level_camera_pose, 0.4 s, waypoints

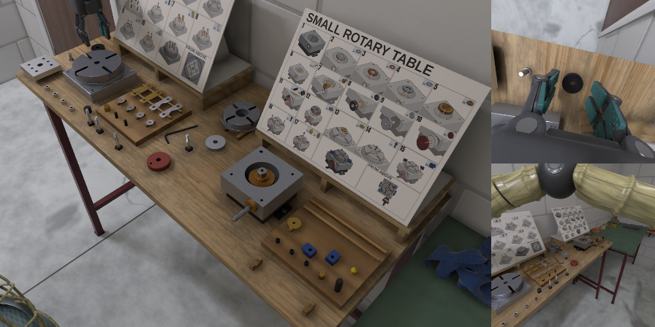R -482 739 1299, 0 100 0, 77 0 64, 58. Base. Camera 1650, 0 71 70, 100 0 0
R379685575500600500577500564058 B500500500

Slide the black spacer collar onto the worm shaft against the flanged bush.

R379693574500600500577500564057
